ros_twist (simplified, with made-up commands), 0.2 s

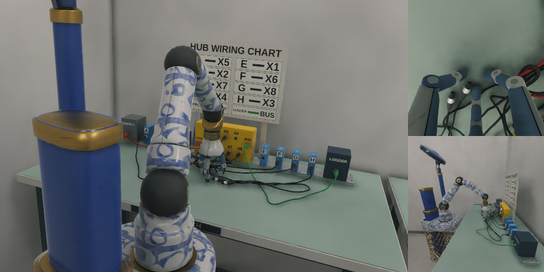R 518 158 16, 3 0 -100, 96 27 3, 30, tips 0 -26 147, 19 12 147, -18 11 146. Base. Camera -485 -437 545, 81 51 -31, 55 -83 6

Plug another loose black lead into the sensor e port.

twist: {linear: {x: 0.001, y: -0.002, z: 0.000}, angular: {x: 0.02, y: 0.01, z: 0.00}}
gripper: {position: 0.032}
thumb: {thumb_x: 0.000, thumb_y: 0.000, thumb_z: 0.000}
index: {index_x: 0.005, index_y: -0.001, index_z: -0.001}
middle: {middle_x: 0.000, middle_y: 0.000, middle_z: 0.000}
cmd_vel: {linear: {x: 0.000, y: 0.000}, angular: {z: 0.00}}
